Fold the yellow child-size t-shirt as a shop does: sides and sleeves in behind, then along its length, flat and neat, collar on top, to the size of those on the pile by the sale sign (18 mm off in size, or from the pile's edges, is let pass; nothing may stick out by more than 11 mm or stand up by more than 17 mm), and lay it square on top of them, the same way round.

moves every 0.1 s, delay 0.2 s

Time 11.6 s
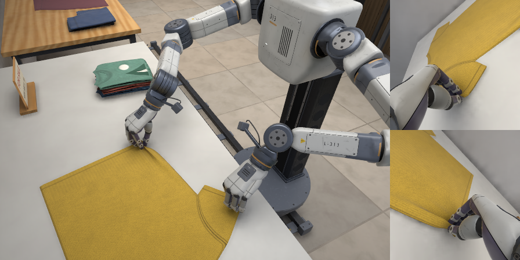C542 R453668413496600497420495441000t515537626i521551626m504550627r487549622l472552609e482616513 L524668358495600497581505559000t515463626i522450626m504449625r487451622l472448609e626609352

Rt506542477i497476489m501487493 Lt503471488i498515493m501505496
Rt507546473i497474486m501486492 Lt506457477i497523488m501509493
Rt507545473 Lt507454473i497527486m501511494
hold
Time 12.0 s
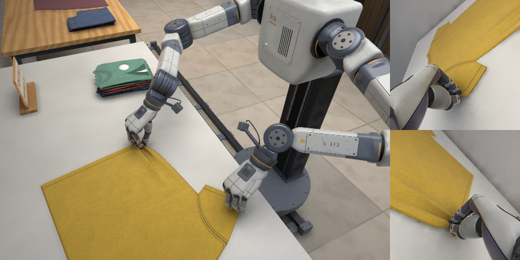C542 R453668413496600497420495441000t515539625i521549625m507550626r488547622l472549609e482616513 L524668358495600497581505559000t513461625i519449626m504450625r488453622l473451609e626609352

R499503500
Ri496475487 Lt509462477
Lt507467479i497519489
hold
